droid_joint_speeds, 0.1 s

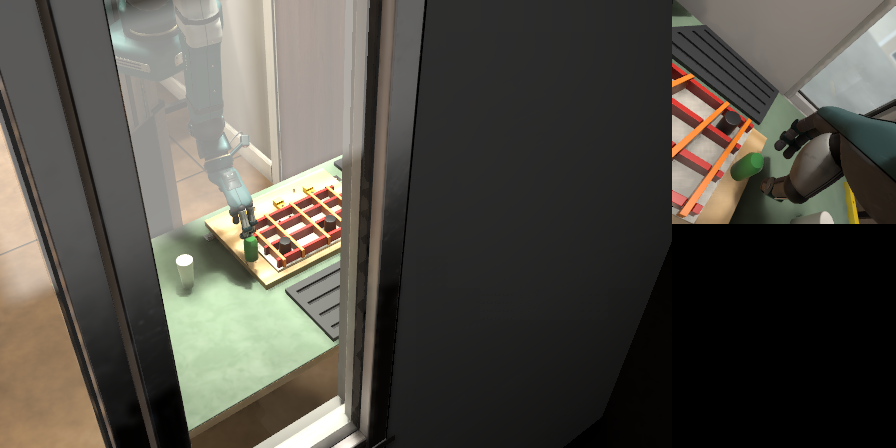R joints 38 56 130 -45 -2, 401 -244 99, 1 -3 -100, 81 -59 2, 38, tips 15 20 124, 24 73 125, 6 73 125. Torso joints 838. Base. Camera 1104 -1374 1257, -29 69 -66, 92 39 1

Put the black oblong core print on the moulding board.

[0.54, -0.09, 0.28, -0.22, -0.30, 0.60, 0.000, 0.000, 0.000, 0.000, 0.000, 0.000, 0.000, 0.000, 0.000, 0.000, 0.000, 0.000, 0.00]
